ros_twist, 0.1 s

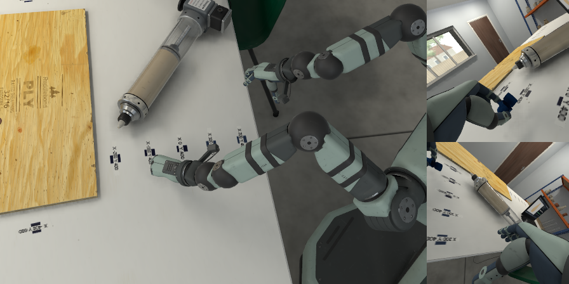R 523 75 136, 0 0 -100, 100 0 0, 81, tips 13 -10 103, 18 89 104, 3 89 105, -11 90 102. L 623 390 50, 37 -17 -91, -88 -38 -29, 8, tips 13 -24 105, 13 -52 105, 6 -37 54, -8 -35 48. Camera 38 1114 1679, 27 -45 -85, -81 -58 5

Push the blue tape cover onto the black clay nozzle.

right_twist: {linear: {x: 0.000, y: 0.000, z: 0.000}, angular: {x: 0.00, y: 0.00, z: 0.00}}
right_gripper: {position: 0.081}
right_thumb: {thumb_x: 0.000, thumb_y: 0.000, thumb_z: 0.000}
right_index: {index_x: 0.000, index_y: 0.000, index_z: 0.000}
right_middle: {middle_x: 0.000, middle_y: 0.000, middle_z: 0.000}
right_ring: {ring_x: 0.000, ring_y: 0.000, ring_z: 0.000}
left_twist: {linear: {x: 0.129, y: 0.022, z: 0.003}, angular: {x: 0.31, y: -0.30, z: -0.08}}
left_gripper: {position: 0.000}
left_thumb: {thumb_x: 0.000, thumb_y: 0.000, thumb_z: 0.000}
left_index: {index_x: 0.000, index_y: 0.000, index_z: 0.000}
left_middle: {middle_x: 0.000, middle_y: 0.000, middle_z: 0.000}
left_ring: {ring_x: 0.000, ring_y: 0.000, ring_z: 0.000}
